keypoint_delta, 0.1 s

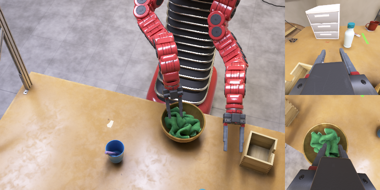R 136 1276 830, 14 89 -43, -99 9 -14, 39. L 348 1232 641, -8 42 -90, -100 0 9, 48. Camera 1409, 0 81 59, 100 0 0

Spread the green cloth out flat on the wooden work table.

R543496505484502490483492491 L500500500499500500499500500
